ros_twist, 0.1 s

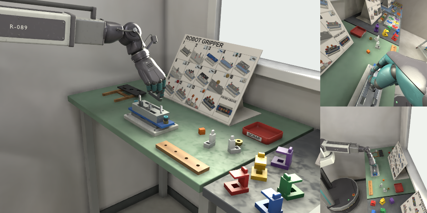R 588 -338 125, 35 9 -93, -30 -93 -20, 0, tips 15 39 122, 16 63 122, 7 33 70, -8 28 64, -17 31 56. Base. Camera -331 -993 529, 76 53 -38, 58 -82 0

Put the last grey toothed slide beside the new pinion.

twist: {linear: {x: -0.013, y: -0.014, z: -0.078}, angular: {x: -0.01, y: 0.08, z: -0.06}}
gripper: {position: 0.000}
thumb: {thumb_x: 0.000, thumb_y: 0.000, thumb_z: 0.000}
index: {index_x: 0.000, index_y: 0.000, index_z: 0.000}
middle: {middle_x: 0.000, middle_y: 0.000, middle_z: 0.000}
ring: {ring_x: 0.000, ring_y: 0.000, ring_z: 0.000}
little: {little_x: 0.000, little_y: 0.000, little_z: 0.000}
cmd_vel: {linear: {x: 0.000, y: 0.000}, angular: {z: 0.00}}
